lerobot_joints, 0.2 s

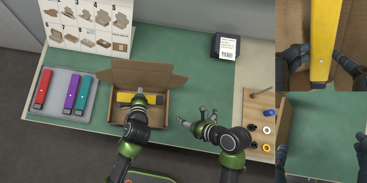R joints -8 5 113 35 -97 79, 557 -96 897, 50 1 -87, 31 -94 17, 126, tips 0 -75 145, 12 74 146, -12 74 147. L joints -14 -2 108 -25 -46 -154, 595 151 857, 42 5 -91, 90 9 42, 38, tips 0 28 145, 12 -27 146, -12 -27 146. Torso joints 604. Base. Camera 391 128 1760, 25 4 -97, 19 -98 1
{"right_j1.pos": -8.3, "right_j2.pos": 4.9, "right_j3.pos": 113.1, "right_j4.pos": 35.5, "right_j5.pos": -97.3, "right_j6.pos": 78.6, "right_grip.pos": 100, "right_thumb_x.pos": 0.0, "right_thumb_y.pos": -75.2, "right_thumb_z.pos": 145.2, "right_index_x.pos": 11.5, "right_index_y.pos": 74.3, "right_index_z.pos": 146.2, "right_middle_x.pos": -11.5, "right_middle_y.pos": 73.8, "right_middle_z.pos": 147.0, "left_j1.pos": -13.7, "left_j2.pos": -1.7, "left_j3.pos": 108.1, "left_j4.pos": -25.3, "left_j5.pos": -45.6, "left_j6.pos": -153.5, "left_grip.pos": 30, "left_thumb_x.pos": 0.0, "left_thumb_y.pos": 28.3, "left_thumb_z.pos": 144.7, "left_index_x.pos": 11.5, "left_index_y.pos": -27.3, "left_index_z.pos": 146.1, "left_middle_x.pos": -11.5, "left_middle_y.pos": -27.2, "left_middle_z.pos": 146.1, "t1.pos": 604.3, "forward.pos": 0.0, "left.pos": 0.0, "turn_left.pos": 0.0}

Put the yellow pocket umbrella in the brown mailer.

{"right_j1.pos": -8.3, "right_j2.pos": 4.9, "right_j3.pos": 113.2, "right_j4.pos": 35.5, "right_j5.pos": -97.3, "right_j6.pos": 78.6, "right_grip.pos": 100, "right_thumb_x.pos": 0.0, "right_thumb_y.pos": -75.3, "right_thumb_z.pos": 145.2, "right_index_x.pos": 11.5, "right_index_y.pos": 74.0, "right_index_z.pos": 145.9, "right_middle_x.pos": -11.5, "right_middle_y.pos": 74.1, "right_middle_z.pos": 147.0, "left_j1.pos": -13.3, "left_j2.pos": -1.8, "left_j3.pos": 102.6, "left_j4.pos": -28.0, "left_j5.pos": -39.5, "left_j6.pos": -149.7, "left_grip.pos": 19, "left_thumb_x.pos": 0.0, "left_thumb_y.pos": 7.9, "left_thumb_z.pos": 138.3, "left_index_x.pos": 11.5, "left_index_y.pos": -10.5, "left_index_z.pos": 141.2, "left_middle_x.pos": -11.5, "left_middle_y.pos": -10.3, "left_middle_z.pos": 141.2, "t1.pos": 604.3, "forward.pos": 0.1, "left.pos": 0.0, "turn_left.pos": 0.0}
